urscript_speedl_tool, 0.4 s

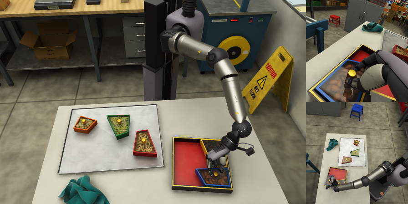R 236 837 425, 1 85 -52, -100 -3 -7, 6, tips 12 25 104, 13 50 105, 6 38 53, -9 36 47. Base. Camera 894, 0 72 69, 100 0 0

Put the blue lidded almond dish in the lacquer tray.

speedl(in_tool([-0.001, 0.000, 0.001, 0.00, 0.00, 0.00]), a=5)
rq_move(230)
set_thumb([-0.001, -0.033, 0.008])
set_index([-0.004, 0.034, 0.012])
set_middle([0.000, 0.000, 0.000])
set_ring([0.000, 0.000, 0.000])
set_base([0.000, 0.000, 0.000])
